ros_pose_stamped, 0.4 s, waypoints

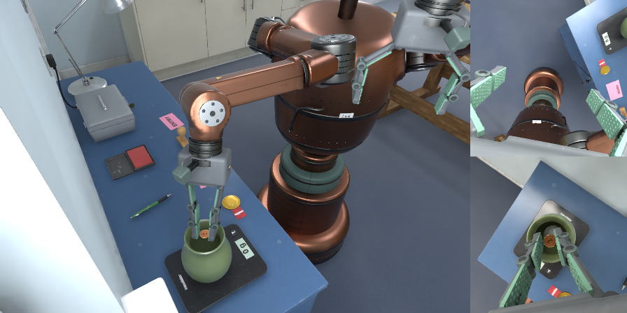R 769 -245 187, 33 3 -94, 7 -100 0, 23. L 560 89 418, 0 0 -100, 0 -100 0, 138. Camera 1134 -84 765, -71 -18 -68, -24 97 0
right_pose: {position: {x: 0.7689, y: -0.2451, z: 0.1872}, orientation: {x: -0.985, y: -0.037, z: -0.170, w: 0.008}}
right_gripper: {position: 0.0230}
left_pose: {position: {x: 0.5605, y: 0.0893, z: 0.4179}, orientation: {x: 1.000, y: 0.000, z: 0.000, w: 0.000}}
left_gripper: {position: 0.1380}

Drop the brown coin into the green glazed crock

right_pose: {position: {x: 0.7686, y: -0.2455, z: 0.1863}, orientation: {x: -0.984, y: -0.035, z: -0.172, w: 0.007}}
right_gripper: {position: 0.0205}
left_pose: {position: {x: 0.5607, y: 0.0893, z: 0.4176}, orientation: {x: 1.000, y: 0.001, z: 0.000, w: 0.000}}
